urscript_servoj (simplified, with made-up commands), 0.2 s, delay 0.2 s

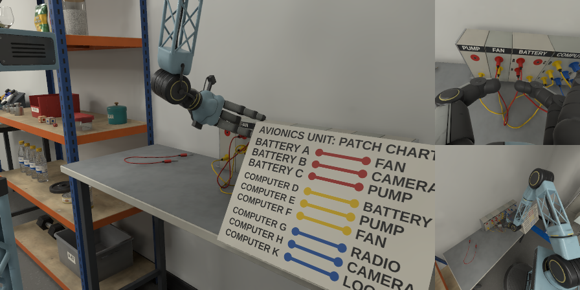R joints 59 59 14 130 -19 -63 73, 587 -399 211, 80 -35 -50, -39 -92 1, 23, tips 0 -24 158, 30 124 157, 0 22 160, -30 130 152. Torso joints 791. Base. Camera -469 -713 412, 92 31 -24, 32 -95 -1
servoj([1.0250, 1.0325, 0.2479, 2.2626, -0.3348, -1.0972, 1.2728])
rq_move(216)
set_thumb([0.000, -0.024, 0.158])
set_index([0.030, 0.124, 0.157])
set_middle([0.000, 0.022, 0.160])
set_ring([-0.030, 0.130, 0.152])
set_torso([0.791])
set_base([0.000, 0.000, 0.0000])

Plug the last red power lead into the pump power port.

servoj([0.8466, 1.0396, 0.3020, 2.4193, -0.0156, -1.3066, 1.2123])
set_thumb([0.000, -0.025, 0.158])
set_ring([-0.030, 0.129, 0.153])
set_base([0.000, 0.000, 0.0002])
